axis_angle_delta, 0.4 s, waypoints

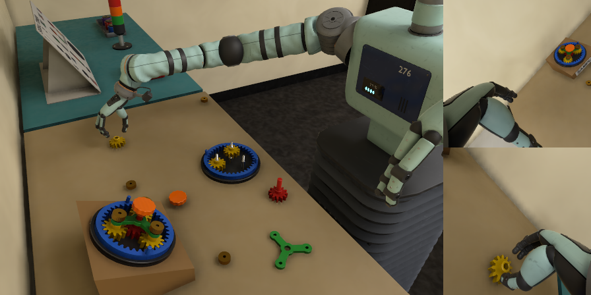R 677 -416 48, 0 0 -100, 100 0 0, 37, tips 13 15 104, 18 64 105, 3 64 105. L 451 332 374, 0 0 -100, -100 0 0, 81, tips 13 10 103, 18 -89 104, 3 -90 105. Base. Camera 765 490 620, -35 -72 -60, -90 44 0

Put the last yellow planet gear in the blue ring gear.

right position: 0.1 0.1 -1.6; rotation: 0.56 -0.27 -0.78 0.6; gripper: 3.6; thumb: 0.0 0.1 0.0; index: 0.0 -0.1 0.0; middle: 0.0 -0.1 0.0
left position: 0.0 0.0 0.0; rotation: -0.96 0.29 -0.01 0.1
